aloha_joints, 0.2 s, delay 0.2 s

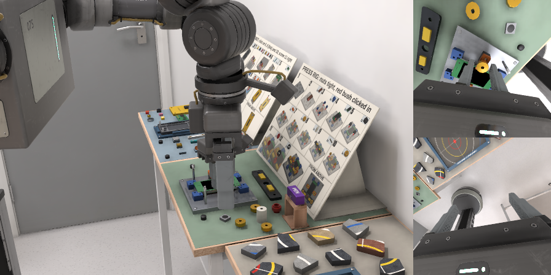R joints -39 140 32 110 -59 28 148, 488 -385 343, 0 0 -100, 0 -100 0, 110. L joints 85 21 -114 100 -65 -9 -71, 476 159 58, 0 -1 -100, -86 -52 0, 34. Torso joints 827. Base. Camera 495 -1078 699, -4 92 -39, 100 2 -5
[1.475, 0.359, -1.993, 1.745, -1.130, -0.162, -1.231, 0.31, -0.675, 2.451, 0.553, 1.912, -1.025, 0.496, 2.585, 1.00, 0.827, 0.000, 0.000, 0.000]

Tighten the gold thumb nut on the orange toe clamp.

[1.401, 0.382, -1.864, 1.734, -1.243, -0.212, -0.337, 0.31, -0.675, 2.451, 0.553, 1.912, -1.025, 0.496, 2.585, 1.00, 0.827, 0.000, 0.000, 0.000]
